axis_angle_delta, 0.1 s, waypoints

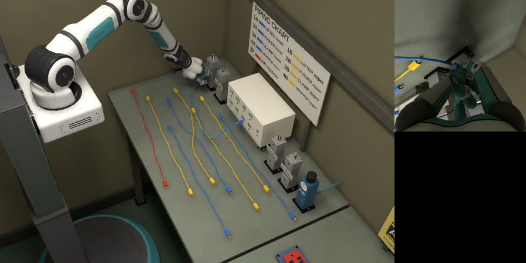R 736 233 57, 60 -5 -80, 80 -8 60, 20, tips 0 31 92, 10 -4 145, -2 -8 125, 7 -12 108, -9 -4 145. Base. Camera -77 -1137 1398, 34 60 -73, 87 -49 0

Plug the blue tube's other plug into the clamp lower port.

position: 0.3 0.0 0.1; rotation: -0.69 -0.73 -0.04 0.6; gripper: 2.7; thumb: 0.0 -0.3 0.7; index: 0.4 -0.1 -0.1; middle: -0.8 -0.6 -1.3; ring: 0.5 -0.4 -1.4; little: -0.3 -0.1 -0.1
base: 0.0 0.0 0.0
